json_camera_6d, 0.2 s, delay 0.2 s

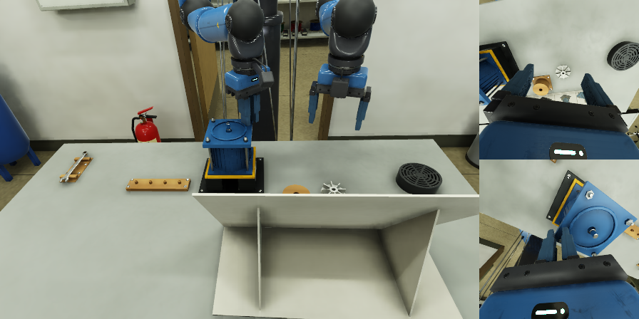R 25 -104 700, 6 77 63, -82 40 -41, 15. L 224 -94 661, 6 78 63, 92 20 -33, 94. Camera 525, -6 -78 -63
{"right": {"position": [0.025, -0.104, 0.700], "rotation": [0.574, 0.488, -0.658, -0.816, 0.404, -0.413], "gripper": 0.015}, "left": {"position": [0.224, -0.094, 0.661], "rotation": [0.380, -0.600, 0.704, 0.923, 0.196, -0.331], "gripper": 0.094}}

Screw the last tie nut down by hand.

{"right": {"position": [0.024, -0.112, 0.695], "rotation": [0.658, 0.442, -0.610, -0.750, 0.453, -0.482], "gripper": 0.015}, "left": {"position": [0.223, -0.094, 0.661], "rotation": [0.380, -0.600, 0.704, 0.923, 0.196, -0.331], "gripper": 0.094}}
